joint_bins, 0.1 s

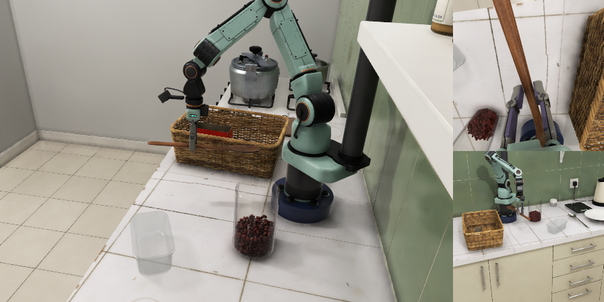R joints -86 -35 -106 124 43 34 -16, 228 -207 169, 2 -2 -100, -59 -81 0, 17. Camera 695 599 634, -52 -72 -47, -82 57 3

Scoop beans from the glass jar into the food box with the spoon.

137 136 145 135 125 130 161 0
